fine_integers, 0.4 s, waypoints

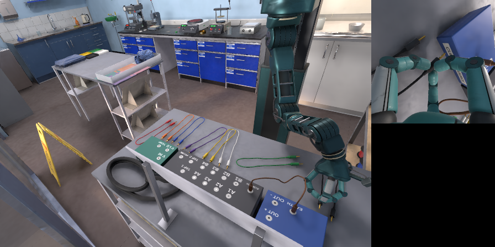R 543 321 865, 56 1 -83, 44 -86 28, 10, tips 0 -14 137, 9 5 135, -13 7 136. Base. Camera 1043 224 1503, -59 -54 -60, -59 79 -12
54311,32107,86451,27691,7758,8477,1000,0,-1411,13662,940,543,13450,-1293,747,13635,0,0,0

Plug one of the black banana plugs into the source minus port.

54311,31814,89417,27995,7395,8180,0,0,-1195,13533,997,518,13487,-1009,456,13423,-6,0,1
